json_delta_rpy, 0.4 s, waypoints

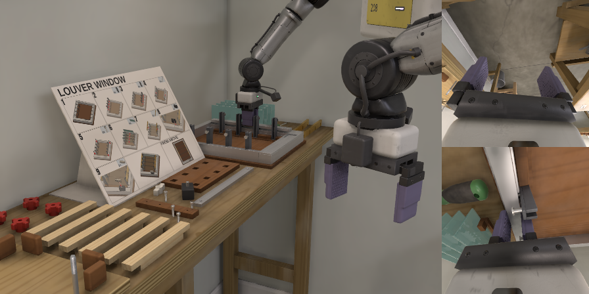R 262 -628 60, 0 0 -100, 55 83 0, 22. L 268 403 198, 0 0 -100, -58 82 0, 94. Base. Camera 527 1003 453, -10 -95 -28, -99 10 0

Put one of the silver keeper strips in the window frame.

{"right": {"position": {"x": -0.1, "y": 0.2, "z": -4.0}, "grip": 0.14}, "left": {"position": {"x": 0.0, "y": -0.2, "z": 0.0}}, "base": {"forward": 0.1, "left": 0.1, "turn_left": 0.0}}
